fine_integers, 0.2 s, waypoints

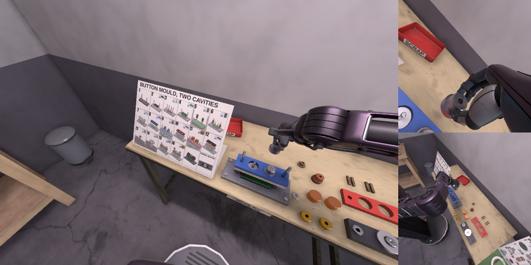R 502 -73 190, 0 0 -100, 99 14 0, 20, tips 12 23 104, 20 57 106, 5 54 105, -9 36 47, -18 35 43. Base. Camera 124 32 557, 63 30 -72, 43 -90 0
50205,-7260,18953,20566,23693,-4,1960,1235,2320,10404,2030,5690,10555,534,5389,10468,-867,3601,4664,-1814,3498,4252,0,0,0

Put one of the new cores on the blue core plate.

47504,-4009,18209,20563,23741,-15,458,1437,3805,9929,1838,4764,10216,452,4829,10172,-895,3541,4702,-1782,3497,4259,-23,-10,0
